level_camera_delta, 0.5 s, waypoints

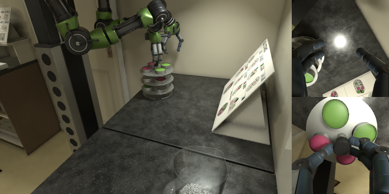R 26 304 949, 0 100 0, 22 0 -98, 25, tips 0 -20 145, 12 23 146, -12 22 147. L 130 308 1114, 0 100 0, 94 0 33, 60, tips 0 39 145, 12 -38 146, -12 -38 147. Base. Camera 1353, -4 48 88, 100 7 0

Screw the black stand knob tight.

R501502500501607500485t500511496i500491497m500490497 L500500500500500500501t500499500i500500500m500499500 B500500500
